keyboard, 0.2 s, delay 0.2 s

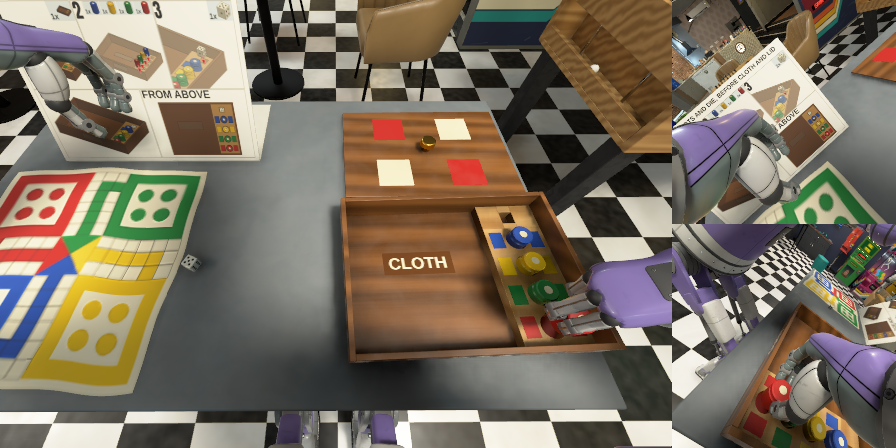R 314 351 62, 9 100 0, -100 9 -4, 25, tips 15 26 125, 24 66 126, 7 66 125, -10 43 56. L -327 249 324, 0 100 0, -17 0 -98, 39, tips 15 -20 124, 21 -74 125, 4 -74 125, -12 -75 122. Base. Head 0 60. Camera 431, 0 87 50, 100 0 0

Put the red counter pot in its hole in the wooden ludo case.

R> f2 x15
